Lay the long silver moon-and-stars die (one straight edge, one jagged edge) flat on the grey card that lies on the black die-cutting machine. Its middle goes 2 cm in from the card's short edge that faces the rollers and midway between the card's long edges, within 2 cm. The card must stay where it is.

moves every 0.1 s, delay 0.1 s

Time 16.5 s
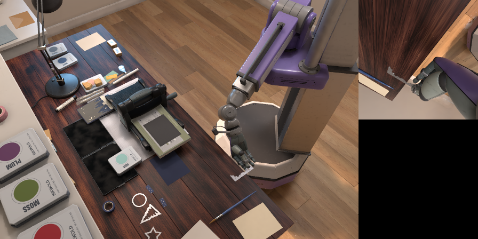C552 R567773404543500410501600500001t515538622i521556621m504553624r488552619l472554607e563735468

Ri500497499
Rt500506498i500499500m500497499
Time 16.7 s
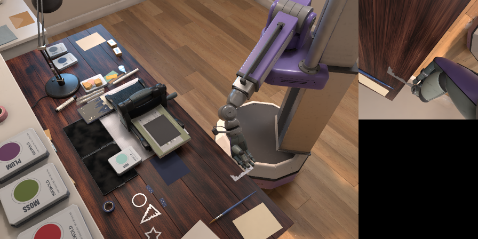C552 R567773404543500410501600500000t515538622i521554621m504553623r488552619l472554607e563735468

Rt501515494i499495498m500495498
Rt503523490i499491497m500492497r500496500l500496499
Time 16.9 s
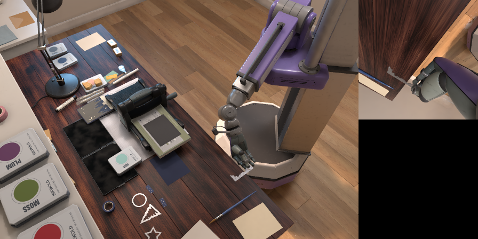C552 R567773404543500410501600500000t515540622i521553621m504552623r488552619l472554607e563735468

Rt503523489i499490496m501491495
Rm501490495
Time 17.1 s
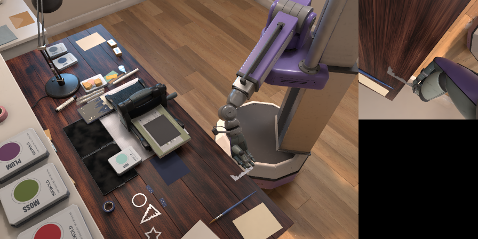C552 R567773404543500410501600500000t515542621i521553620m503553624r487549619l472551606e563735468

Rt503521490i500490496m501489495
R503497499t503519491i500491496m501490495
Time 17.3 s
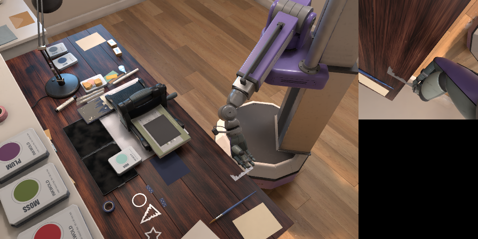C552 R567773404543500410501600500000t515542621i521552620m503552623r487548619l472550606e563735468

R508492497500501501500t502517492i500492497
R513484493502500503500t502516493i499493498m502491496
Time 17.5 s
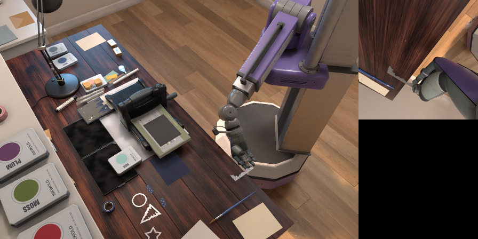C552 R568772403542500409500600500000t515542621i522553620m504552623r488548619l472550606e564734468

R517475488505499505500t501515493
R513469486509498508500t501514494m500493497
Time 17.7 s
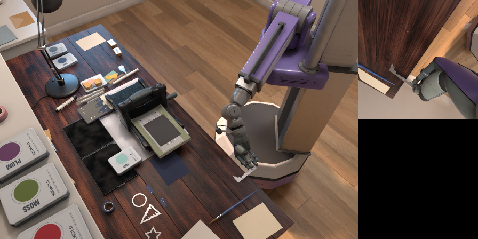C552 R571768401543504410497600503000t516542621i521553621m504551623r488548619l472550606e568729466

R504467490512498511500
R490469496514498513500
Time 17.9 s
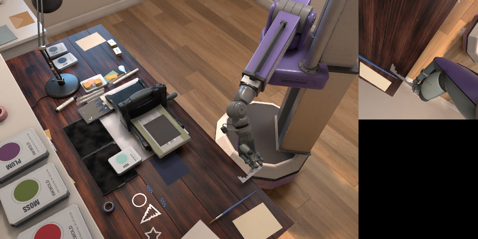C552 R573762398543514411490599511000t516541621i521553621m503551623r488548619l472550606e570720462

R478473502515498514500t501514494i499493498
R469478506515498515500
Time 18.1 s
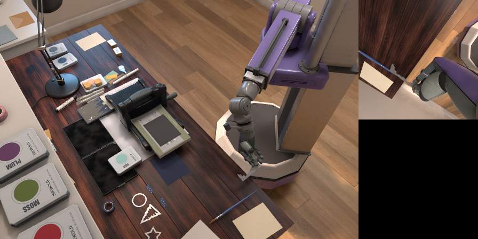C552 R569757398543527414481596521000t516541622i521553621m503551623r488548619l472550606e569712458

R463482510515498515500
R459484514516498515500
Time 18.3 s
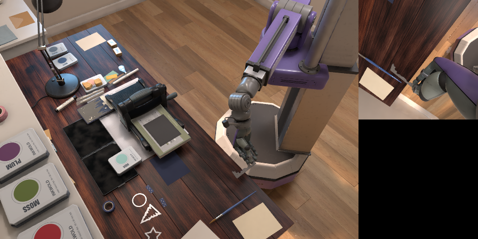C552 R562754400541541418471591530000t516541622i520553621m503551623r488548619l472550606e567706456

R456485517516498514500
R455485521516499514500t500513495
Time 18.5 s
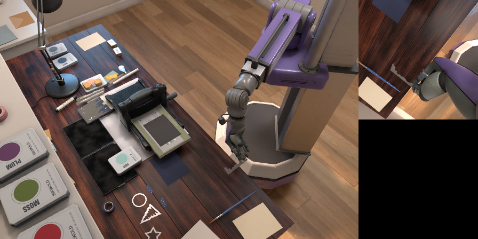C552 R554752404537553424462584539000t516541622i520553621m503550623r488548619l472550606e563700454

R453487524515498515500
R453488527516498515500
